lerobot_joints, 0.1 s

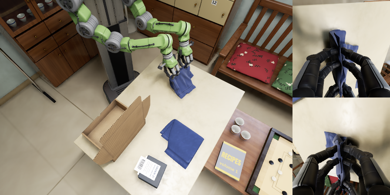R joints -48 11 34 63 137 107 -2, 489 191 116, 34 14 -93, -91 -22 -36, 4, tips 18 -12 146, 18 8 146, -18 10 145, -18 -10 147. L joints 21 -35 60 85 41 -110 -151, 459 318 115, 35 3 -93, 91 22 35, 1, tips 19 4 146, 18 -14 146, -18 -10 145, -18 9 146. Torso joints 745. Base. Camera 1013 -285 995, -46 24 -86, 49 87 -2
{"right_j1.pos": -47.6, "right_j2.pos": 11.2, "right_j3.pos": 33.7, "right_j4.pos": 62.6, "right_j5.pos": 137.0, "right_j6.pos": 106.8, "right_j7.pos": -1.8, "right_grip.pos": 3, "right_thumb_x.pos": 17.9, "right_thumb_y.pos": -11.8, "right_thumb_z.pos": 146.3, "right_index_x.pos": 18.4, "right_index_y.pos": 8.1, "right_index_z.pos": 145.7, "right_middle_x.pos": -18.4, "right_middle_y.pos": 9.8, "right_middle_z.pos": 144.8, "right_ring_x.pos": -18.4, "right_ring_y.pos": -10.4, "right_ring_z.pos": 146.6, "left_j1.pos": 21.0, "left_j2.pos": -34.5, "left_j3.pos": 60.4, "left_j4.pos": 84.7, "left_j5.pos": 41.1, "left_j6.pos": -110.0, "left_j7.pos": -151.4, "left_grip.pos": 1, "left_thumb_x.pos": 18.7, "left_thumb_y.pos": 3.9, "left_thumb_z.pos": 146.3, "left_index_x.pos": 18.4, "left_index_y.pos": -13.6, "left_index_z.pos": 145.7, "left_middle_x.pos": -18.4, "left_middle_y.pos": -9.6, "left_middle_z.pos": 145.2, "left_ring_x.pos": -18.4, "left_ring_y.pos": 9.0, "left_ring_z.pos": 146.0, "t1.pos": 745.3, "forward.pos": 0.0, "left.pos": 0.0, "turn_left.pos": 0.0}

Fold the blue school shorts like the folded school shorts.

{"right_j1.pos": -48.6, "right_j2.pos": 8.3, "right_j3.pos": 33.7, "right_j4.pos": 64.9, "right_j5.pos": 137.0, "right_j6.pos": 105.8, "right_j7.pos": -0.2, "right_grip.pos": 0, "right_thumb_x.pos": 18.3, "right_thumb_y.pos": 18.5, "right_thumb_z.pos": 127.8, "right_index_x.pos": 18.4, "right_index_y.pos": -33.1, "right_index_z.pos": 115.4, "right_middle_x.pos": -18.4, "right_middle_y.pos": -28.6, "right_middle_z.pos": 118.4, "right_ring_x.pos": -18.4, "right_ring_y.pos": 30.7, "right_ring_z.pos": 116.9, "left_j1.pos": 21.3, "left_j2.pos": -37.7, "left_j3.pos": 58.5, "left_j4.pos": 88.0, "left_j5.pos": 39.3, "left_j6.pos": -106.7, "left_j7.pos": -153.5, "left_grip.pos": 0, "left_thumb_x.pos": 18.4, "left_thumb_y.pos": -26.1, "left_thumb_z.pos": 125.0, "left_index_x.pos": 18.4, "left_index_y.pos": 27.8, "left_index_z.pos": 118.9, "left_middle_x.pos": -18.4, "left_middle_y.pos": 29.6, "left_middle_z.pos": 117.7, "left_ring_x.pos": -18.4, "left_ring_y.pos": -30.8, "left_ring_z.pos": 116.6, "t1.pos": 745.3, "forward.pos": 0.0, "left.pos": 0.1, "turn_left.pos": 0.0}
